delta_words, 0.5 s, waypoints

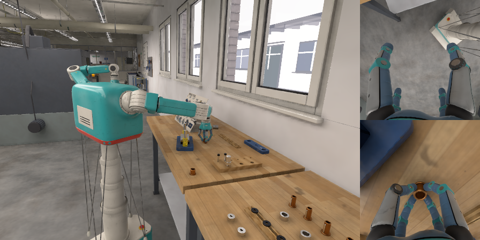R 181 505 1361, 0 100 -2, 99 0 10, 23, tips 0 -18 124, 19 0 123, 0 19 124, -18 0 124. L -516 251 1672, 0 100 0, 72 0 -69, 126, tips 0 73 123, 73 0 123, 0 -73 123, -73 0 123. Base. Camera 529, 0 26 97, 100 -1 0

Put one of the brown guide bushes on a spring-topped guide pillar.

R right 0 close 18t500515491i478500488m500476487r524500486 L right 0 B500500500
